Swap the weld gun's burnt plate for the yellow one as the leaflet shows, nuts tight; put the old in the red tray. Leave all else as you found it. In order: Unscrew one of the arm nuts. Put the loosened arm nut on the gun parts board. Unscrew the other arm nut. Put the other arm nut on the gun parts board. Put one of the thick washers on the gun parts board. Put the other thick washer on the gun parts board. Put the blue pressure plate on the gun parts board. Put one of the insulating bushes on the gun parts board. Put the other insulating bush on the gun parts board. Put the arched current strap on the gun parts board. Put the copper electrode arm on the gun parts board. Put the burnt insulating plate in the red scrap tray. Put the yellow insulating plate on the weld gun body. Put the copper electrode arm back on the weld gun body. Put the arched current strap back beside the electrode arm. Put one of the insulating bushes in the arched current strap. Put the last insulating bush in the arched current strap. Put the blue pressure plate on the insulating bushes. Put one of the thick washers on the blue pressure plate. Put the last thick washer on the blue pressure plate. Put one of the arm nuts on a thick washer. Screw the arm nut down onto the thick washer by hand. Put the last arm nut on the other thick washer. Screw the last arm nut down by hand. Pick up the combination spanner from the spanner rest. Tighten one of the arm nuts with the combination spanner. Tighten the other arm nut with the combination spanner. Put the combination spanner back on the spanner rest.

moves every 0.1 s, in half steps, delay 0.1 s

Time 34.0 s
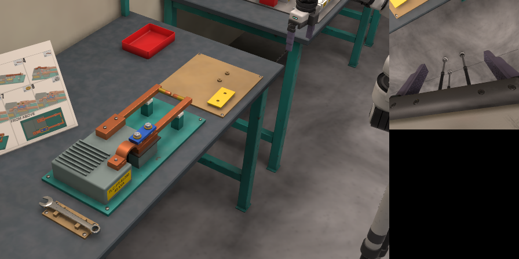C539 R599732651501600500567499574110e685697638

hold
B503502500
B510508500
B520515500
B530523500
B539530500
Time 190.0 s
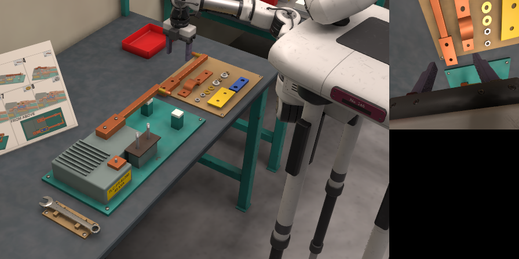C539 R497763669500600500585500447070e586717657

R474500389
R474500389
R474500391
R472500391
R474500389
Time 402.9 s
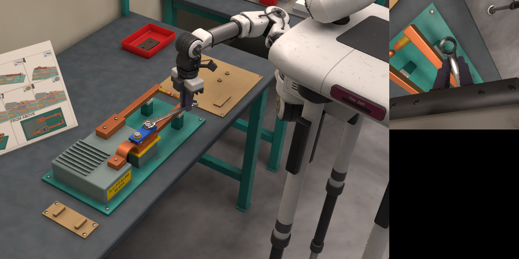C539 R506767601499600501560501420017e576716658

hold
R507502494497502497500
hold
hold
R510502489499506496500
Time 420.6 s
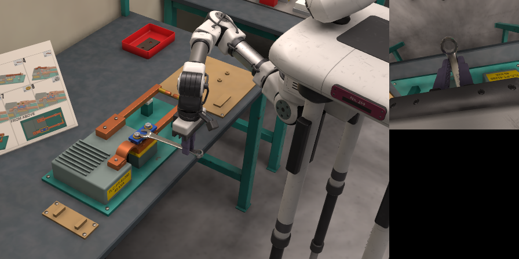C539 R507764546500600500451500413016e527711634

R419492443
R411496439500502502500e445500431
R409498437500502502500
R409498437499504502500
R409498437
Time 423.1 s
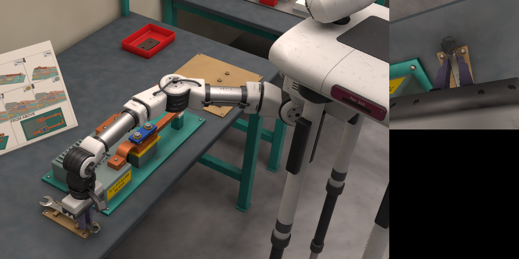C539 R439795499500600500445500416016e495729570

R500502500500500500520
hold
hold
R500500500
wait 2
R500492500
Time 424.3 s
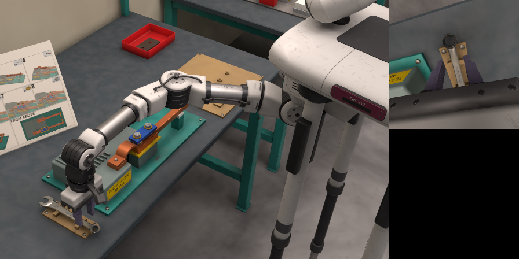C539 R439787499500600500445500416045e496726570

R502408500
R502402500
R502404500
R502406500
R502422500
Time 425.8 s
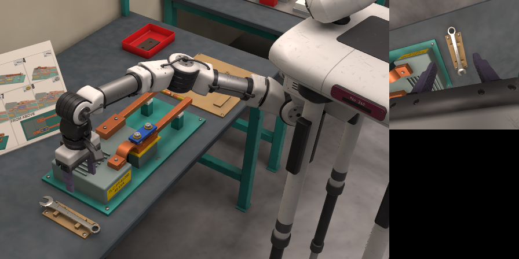C539 R439753499500600500445500416070e499709565

hold
hold
hold
hold
hold
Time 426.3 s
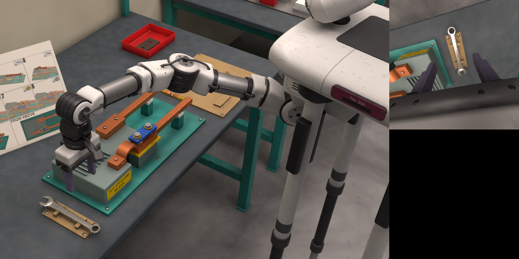C539 R439753499500600500445500416070e499709565

done
